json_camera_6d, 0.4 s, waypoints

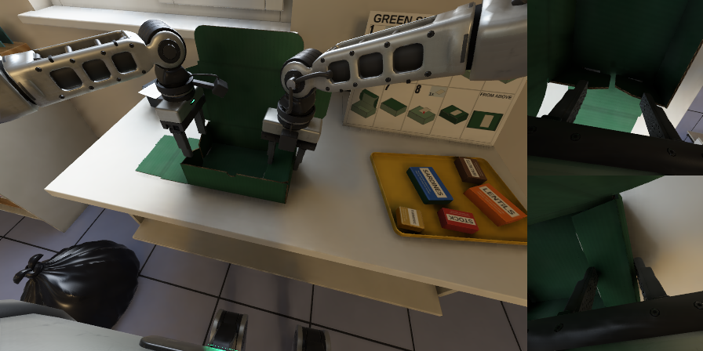R 47 -34 507, -9 62 78, 97 24 -8, 50. L -166 -86 519, 1 63 78, -22 76 -61, 73. Base. Camera 427, 0 -64 -77
{"right": {"position": [0.047, -0.034, 0.507], "rotation": [0.241, -0.749, 0.617, 0.967, 0.242, -0.084], "gripper": 0.050}, "left": {"position": [-0.166, -0.086, 0.519], "rotation": [0.974, 0.168, -0.149, -0.224, 0.759, -0.611], "gripper": 0.073}, "base": [0.000, 0.000, 0.000]}

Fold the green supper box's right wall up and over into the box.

{"right": {"position": [0.065, -0.038, 0.529], "rotation": [0.213, -0.956, 0.202, 0.970, 0.182, -0.162], "gripper": 0.050}, "left": {"position": [-0.168, -0.075, 0.531], "rotation": [0.975, 0.170, -0.145, -0.223, 0.750, -0.622], "gripper": 0.074}, "base": [0.000, 0.000, 0.000]}
